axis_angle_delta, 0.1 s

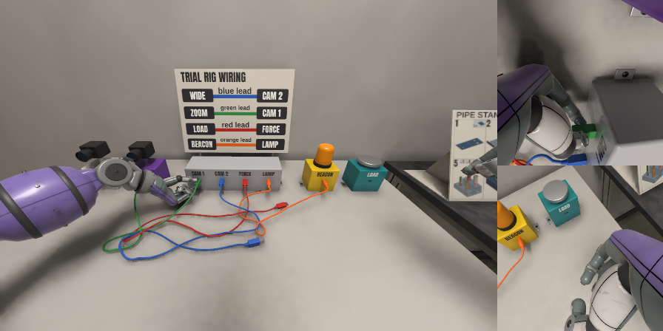R 418 -343 244, 5 66 -75, 61 -61 -50, 10, tips 17 29 106, 18 65 108, 6 43 74, -10 40 66. L 646 185 53, 63 -78 -6, 10 1 99, 0, tips 11 -39 123, 15 -60 126, 7 -45 63, -10 -43 55. Base. Camera 201 1 394, 85 1 -52, 1 -100 0

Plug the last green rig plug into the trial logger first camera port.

right position: 0.2 -0.1 -0.1; rotation: 0.22 0.97 -0.06 0.1; gripper: 1.0; thumb: 0.0 0.0 -0.1; index: 0.0 0.0 -0.1; middle: 0.0 0.0 0.0; ring: 0.0 0.0 0.0
left position: 0.8 -0.1 0.4; rotation: -0.25 -0.85 0.46 1.0; thumb: 0.8 -3.0 -1.5; index: 0.8 3.4 -1.8; middle: 0.0 0.0 0.1; ring: 0.0 0.0 0.0
base: 0.0 0.0 0.0
